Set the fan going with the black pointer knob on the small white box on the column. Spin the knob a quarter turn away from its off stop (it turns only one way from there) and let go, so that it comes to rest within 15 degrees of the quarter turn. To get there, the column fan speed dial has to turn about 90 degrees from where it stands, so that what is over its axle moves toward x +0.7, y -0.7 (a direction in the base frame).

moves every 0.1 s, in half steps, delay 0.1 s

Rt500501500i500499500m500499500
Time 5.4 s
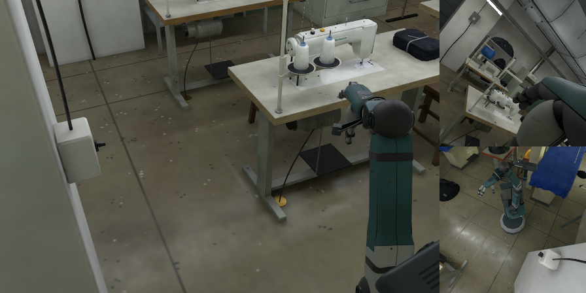C538 R571654472496588548503452588096t515488623i521606624m504606625e576703384

R490500499500496502500t500511501i500488501m500488500
R476500500499492504500i500486501
R459502498499486506500t500514501i500487500m500488500
R441504501499480508500t500512500i500488500m500488500
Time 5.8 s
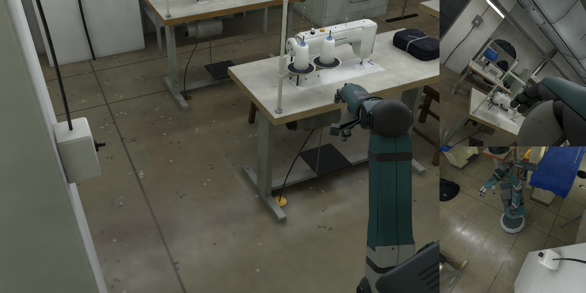C538 R564654471489588547497453588075t515502625i521590625m504593625e578703384

R423502497499474510500t500512500i500488500m500488500
R409502497498470512500t500512500i500489500m500488500
R399504499498470514500t500505500i500495500m500495500
R393504500500470516500t500503500i500497500m500495500
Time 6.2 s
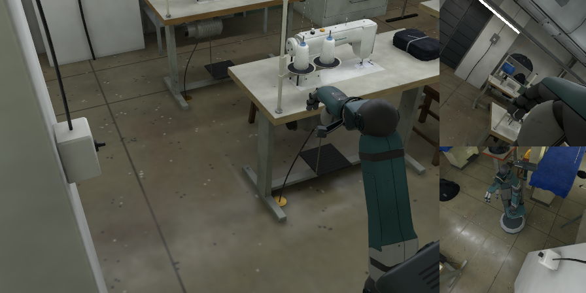C538 R547655471475587543485453587051t515513625i521578625m504581625e581703386

R393504498501470518500t500503500
R392504496501472518500i500497500m500498500
R392506496501474520500t501515498i500489499m500495499
R394506494501476522500t500506499i500496499m500497499
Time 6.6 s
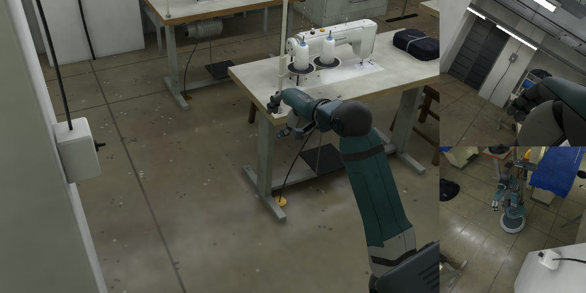C538 R524656471456582536474450582042t515518624i521574625m504577625e584703389

R394504494503478522500t500498500i500503500m500499500
R394506494504478524500m500502501
R392508494504480526500
R394506494504482526500m500501500
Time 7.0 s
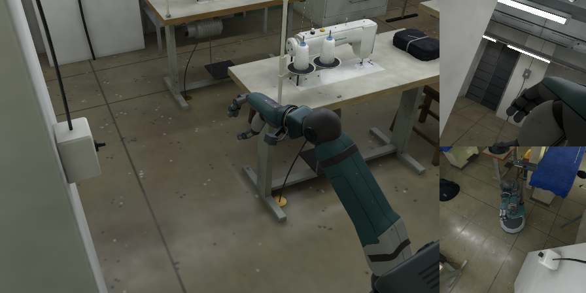C538 R501657470438573530470443577045t515517624i521577625m504577626e586702391

R394508496504482528500
R394510496504484530500
R396508493505484534500
R396508495505484534500
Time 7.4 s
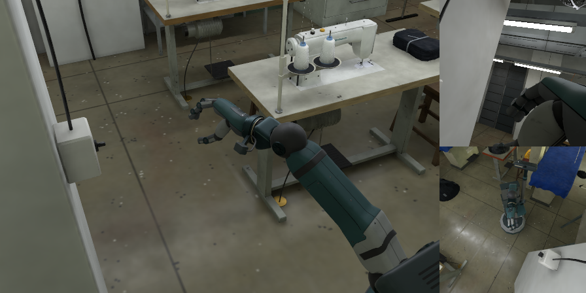C538 R478658469421557523474435571045t515517624i521577625m504577625e584702395

R400510497505486536500
R406508496507486535500
R414508495509488535500
R419510496507488535500
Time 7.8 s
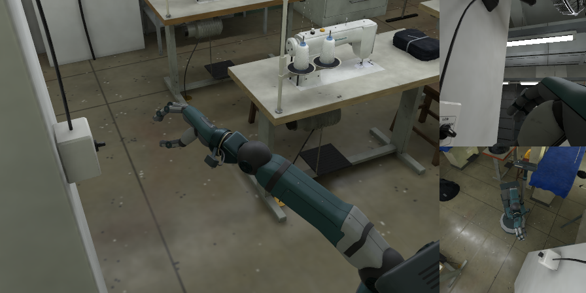C538 R457659468408535517485426566045t515517624i521577625m504577625e579701399

R431510496507488533500
R447510496506492529500
R461508496505494521500
R473506498504496516500
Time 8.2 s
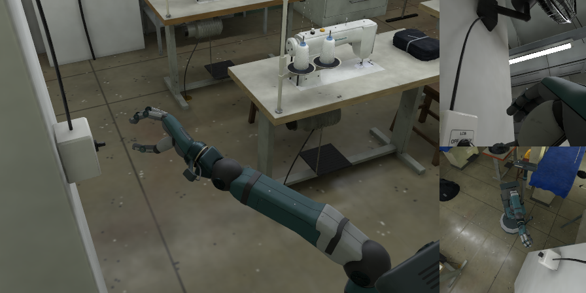C538 R445660467402514512496421562045t515517624i521577625m504577625e572701404

R484504498503498510500
hold
hold
R498500500t500502500i500499500m500499500
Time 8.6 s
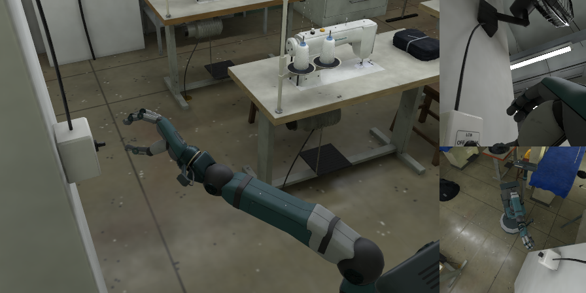C538 R443660467401510511499420560045t515517624i521577625m504577625e570702404

R486506498500498500500t500505500i500495500m500495500
R469510497500496500500t500505500
R457514496500494500500t500505500i500495500m500495500
R453516495500494500500t500504500i500495500m500495500
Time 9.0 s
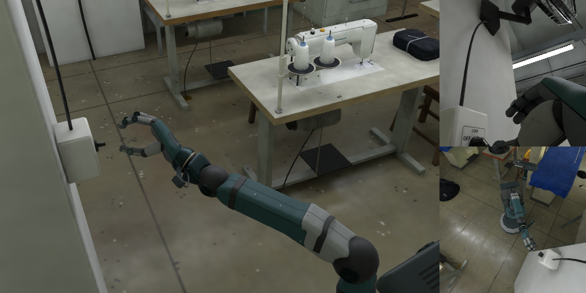C538 R437662466401510509497420560036t515521624i521572625m504572625e566702407

R455514495500494500500t500504500i500495500m500495500
R461510494t500504500i500495500m500495500
R471506496500496500500t500504500i500495500m500495500
R481502497t500504500i500495500m500495500
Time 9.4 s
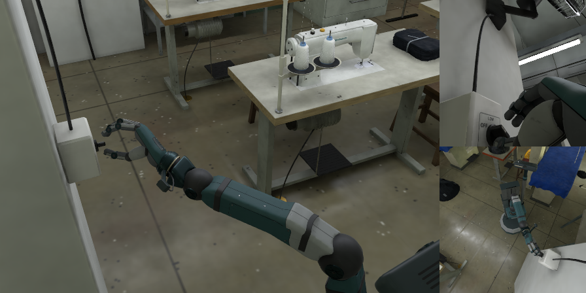C538 R428664465401510506495420560025t516526624i521566625m504566625e559703409

R491502497t500504500i500495500m500495500
Rt499504500i500495500m500495500
Rt499504500i500495500m500495500
Rt500504500i500495500m500495500
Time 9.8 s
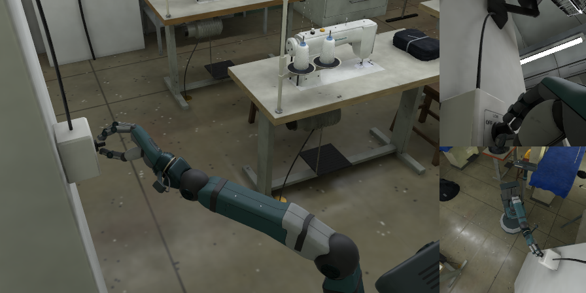C538 R427665464401510505495420560014t515531624i521560625m504560625e559704410

Rt500505500i500495500m500495500
Rt500505500i500495500m500500499
Rt500505500i500495500m500501499
R500500500498500500500t500502499i500498499m500497499
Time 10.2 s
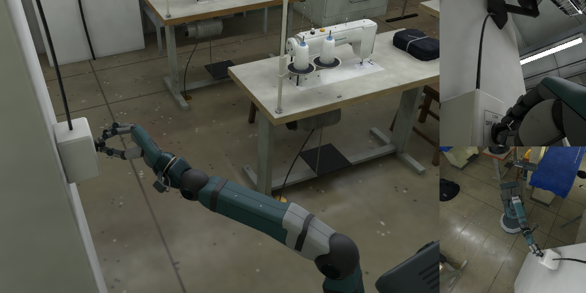C538 R427664464401510505495420560008t515535625i521555626m504559625e559704410

R498500502494498501500t501508497i499495497m500494498
R498500502488496500500t502513495i499491496m500492498
R500500502480494499500t502516494i499490496
R501500504474492500500t502515495
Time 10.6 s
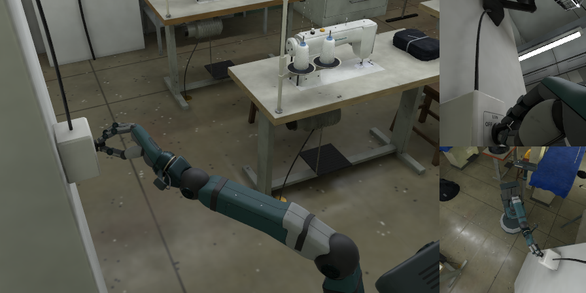C538 R427664465401511501493426567005t515536624i521554625m504558626e559704410

R501500504468490501500m501493497
R501500504466490501500
R501502504464492501500
R501502504464492499500
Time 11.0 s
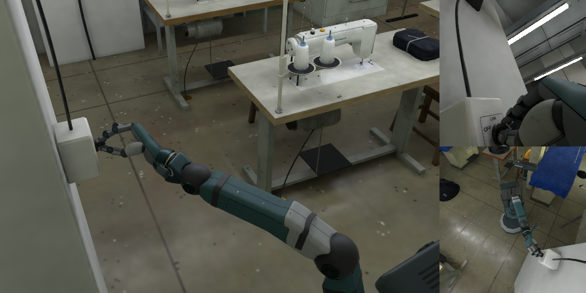C538 R427664465401509491488445583005t515536624i521554625m505557626e558704410

R501502504464494499500
R501502504464494501500
R501502504462494502500
R501502504462496502500
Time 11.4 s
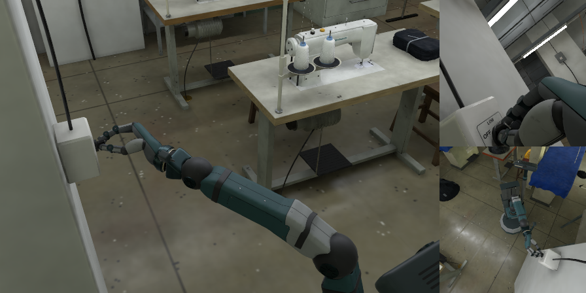C538 R427664465401505484484471594005t515536624i521554625m505557625e558704410

R502502502464496501500
R502502502464498499500
R502502502464498499500
R502502502462500502500
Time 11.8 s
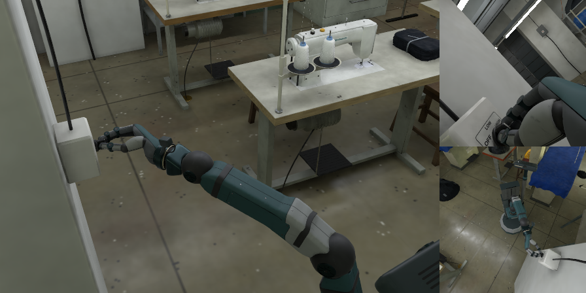C538 R427665465402499482482501598005t515536624i521554625m505557625e556704411

R502502502462500502500
R502502502464500501500
R502502500464502501500
R502502500464502499500
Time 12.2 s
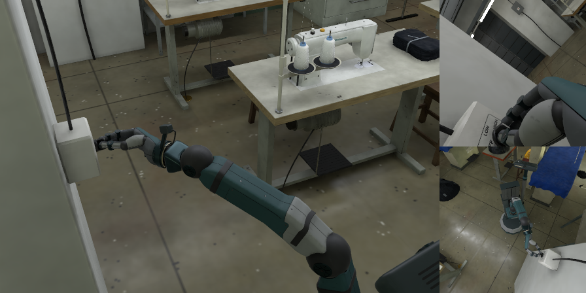C538 R427665466402494483482525595005t515536624i521554625m505557625e554705412

R502502500464504499500
R502500500464504501500
R502500500464506501500
R502500500468506501500
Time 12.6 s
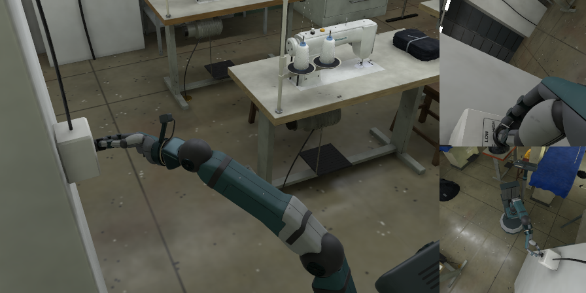C538 R427665466401490489485551585005t515536624i521554625m505556625e550706413

R502500500474506500500
R502500500480504499500
R502500500490502499500
hold
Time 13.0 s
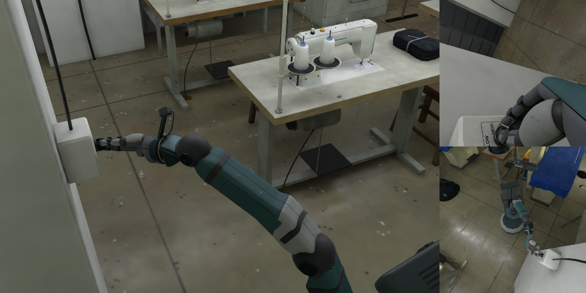C538 R427665466401489493488563577005t514536624i521554625m505556625e547707414

hold
hold
Rt503514495m500495498
hold
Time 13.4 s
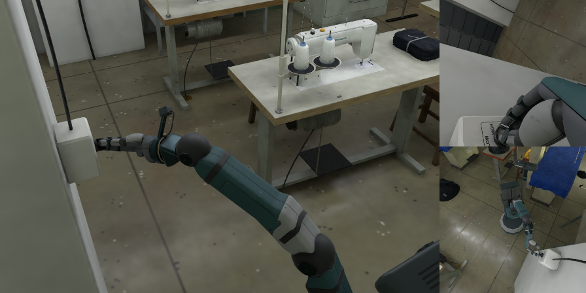C538 R427665466401489493488563577005t515536624i521554625m505556625e547707414

Rt503512497i500492497m500496499
Rt501504499i500497499m500498500
R504500501t500499500i500501500m500501500
Rt500497500i499503500m500503500
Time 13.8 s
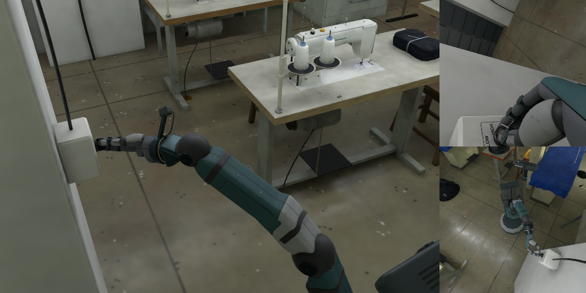C538 R427665466401489493488563577007t515535624i521555626m505557626e548707414

R506500501t500496500i500505500m500505500
R510500502498502500500t500485499i500518499m500515499
R517500504t500483500i500520500m500516500
R527502506500504500500t500487500i500515500m500514500
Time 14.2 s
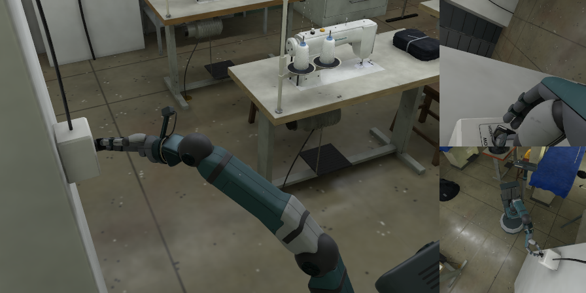C538 R429665466401489494489564576033t515522624i521571625m505570625e550706413

R542504510500506500500
R555508518500508500500
R562512525500510500500
R561516527500510500500
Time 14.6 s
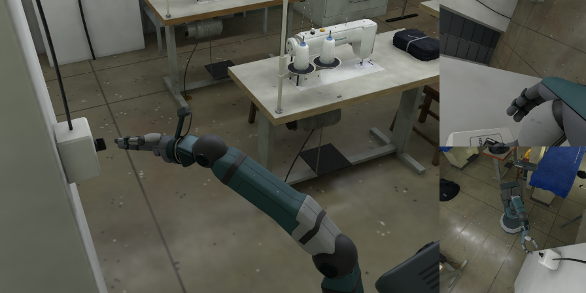C538 R442668471401488500493563577046t515516624i521577625m504577626e561703409

R552516525500510498500
R540512522500508498500
R529508518500506500500
R518506511
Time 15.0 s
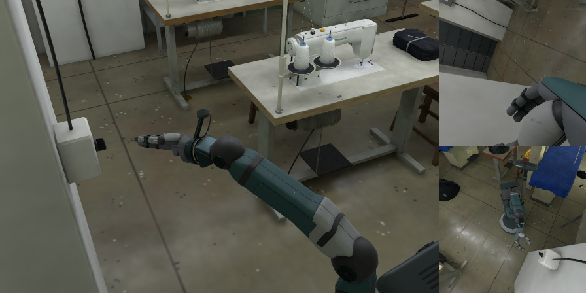C538 R449670475401489505497563577046t515516624i521577625m504577626e568702406

hold
R500500502
hold
hold
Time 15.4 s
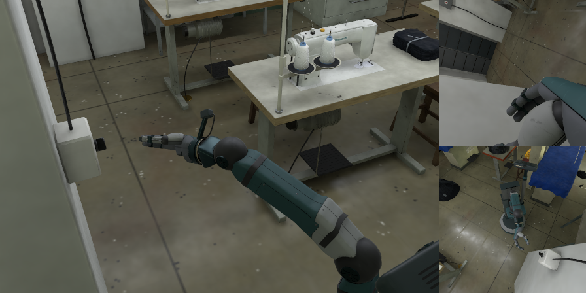C538 R450670475401489506497563577046t515516624i521577625m504577626e569702406

hold
hold
hold
hold
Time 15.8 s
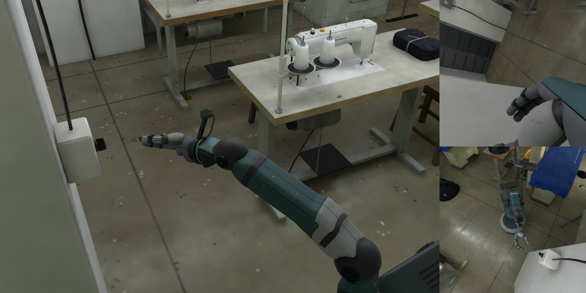C538 R450670475401489506497563577046t515516624i521577625m504577626e569702406

hold
hold
hold
hold
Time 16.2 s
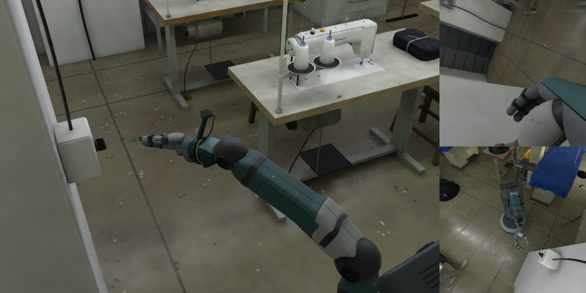C538 R450670475401489506497563577046t515516624i521577625m504577626e569702406

hold
hold
hold
hold
